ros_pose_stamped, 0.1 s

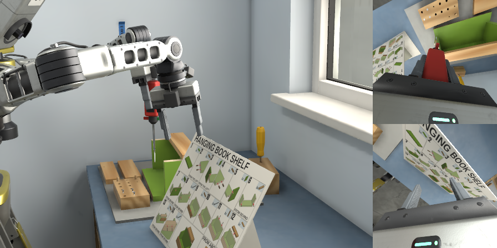R 482 -329 308, 17 0 -98, 85 -50 15, 72. L 479 18 321, 14 -10 -99, 55 84 0, 42. Base. Camera 150 -1550 613, 26 94 -22, 96 -27 -3
right_pose: {position: {x: 0.4822, y: -0.3293, z: 0.3078}, orientation: {x: 0.863, y: 0.497, z: 0.076, w: 0.043}}
right_gripper: {position: 0.0718}
left_pose: {position: {x: 0.4786, y: 0.0182, z: 0.3212}, orientation: {x: 0.283, y: 0.955, z: -0.026, w: 0.082}}
left_gripper: {position: 0.0418}
base: {forward: 0.0000, left: 0.0000, turn_left: 0.000}

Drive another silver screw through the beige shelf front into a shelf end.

right_pose: {position: {x: 0.4819, y: -0.3294, z: 0.3080}, orientation: {x: 0.863, y: 0.497, z: 0.076, w: 0.043}}
left_pose: {position: {x: 0.5222, y: 0.0095, z: 0.3481}, orientation: {x: 0.284, y: 0.955, z: -0.023, w: 0.085}}
left_gripper: {position: 0.0320}
